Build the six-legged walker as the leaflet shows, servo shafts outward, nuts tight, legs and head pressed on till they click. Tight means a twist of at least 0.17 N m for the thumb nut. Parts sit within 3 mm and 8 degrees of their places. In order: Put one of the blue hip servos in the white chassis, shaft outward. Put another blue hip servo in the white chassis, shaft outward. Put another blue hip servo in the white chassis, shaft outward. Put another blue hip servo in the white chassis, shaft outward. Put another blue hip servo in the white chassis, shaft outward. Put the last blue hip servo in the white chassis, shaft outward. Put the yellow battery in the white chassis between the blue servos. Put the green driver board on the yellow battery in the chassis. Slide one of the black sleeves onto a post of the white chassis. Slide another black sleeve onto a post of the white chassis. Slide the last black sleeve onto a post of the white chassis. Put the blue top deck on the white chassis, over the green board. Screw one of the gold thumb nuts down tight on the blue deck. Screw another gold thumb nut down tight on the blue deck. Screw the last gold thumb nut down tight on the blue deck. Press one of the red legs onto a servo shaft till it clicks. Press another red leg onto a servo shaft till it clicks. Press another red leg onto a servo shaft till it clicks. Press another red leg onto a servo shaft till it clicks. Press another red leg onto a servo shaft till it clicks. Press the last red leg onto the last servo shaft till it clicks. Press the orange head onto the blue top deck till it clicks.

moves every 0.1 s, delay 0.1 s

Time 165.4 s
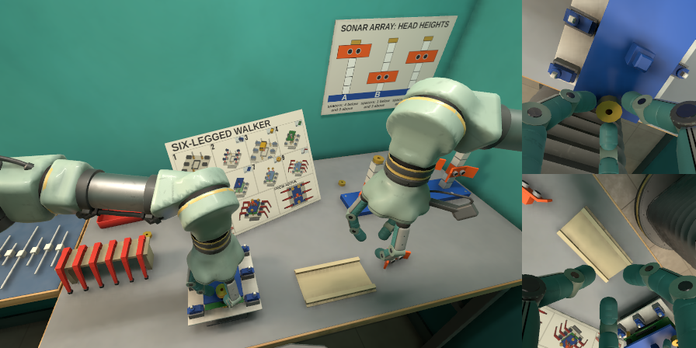C539 R550592318500600500416500446030t500477646i520512647m480511647e617540300 L479618310500600500518500598028t500522646i519489647m481489647e410552301 E487538

L499499499500424500500
L499499499500424500500
L500499499500423500500
L500500499500423500500
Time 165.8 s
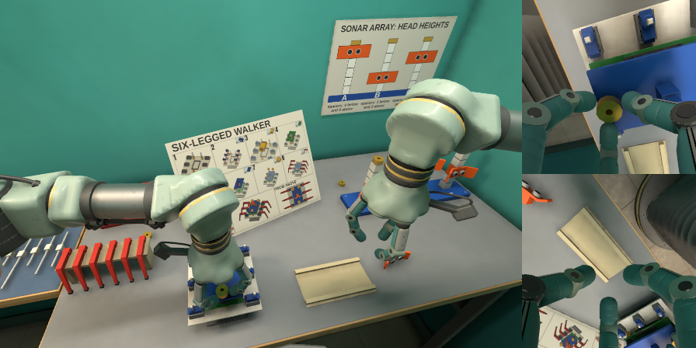C539 R550593318500600500416500446030t500477646i520512647m480511647e617541300 L479618310500600500437500577028t500522646i519489647m481489647e410560300 E487538

L500500499500423501500
L499501498500423501500
L499501499500429501500
L499501498500450500500
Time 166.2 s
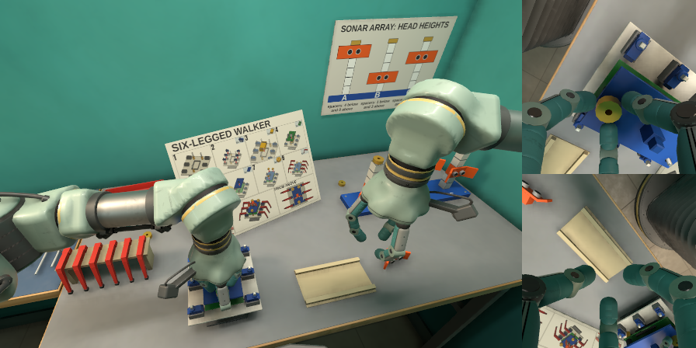C539 R550593318500600500416500446030t500477646i520512647m480511647e617541300 L479619310499600500400499502028t500522646i519489647m481489647e410568300 E487538

L500500499501473500500
hold
hold
hold
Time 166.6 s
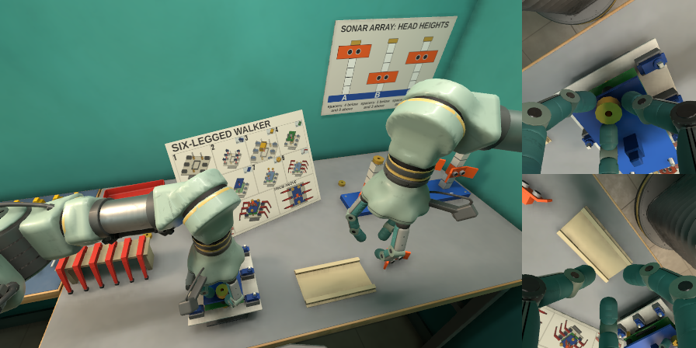C539 R550593318500600500416500446030t500477646i520512647m480511647e617541300 L479619310499600500402499478028t500522646i519489647m481489647e411571299 E487538

Lt500499500i499501500
Lt500495500i496503500m504503500
hold
Lt500495500i495503500m504503500
Lt500501500i498501500m502501500
